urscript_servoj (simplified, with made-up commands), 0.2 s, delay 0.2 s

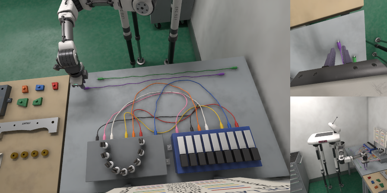R joints 98 87 -89 117 80 -94 98, 582 -308 59, 3 -14 -99, -98 -18 0, 22. Torso joints 606. Base. Camera 945 106 824, -38 -10 -92, -10 99 -6
servoj([1.7100, 1.5149, -1.5517, 2.0414, 1.3926, -1.6330, 1.7134])
rq_move(205)
set_torso([0.606])
set_base([0.000, 0.000, 0.0000])

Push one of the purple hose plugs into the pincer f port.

servoj([1.7107, 1.4966, -1.5759, 2.0402, 1.3650, -1.6197, 1.7128])
set_base([0.000, 0.000, -0.0001])
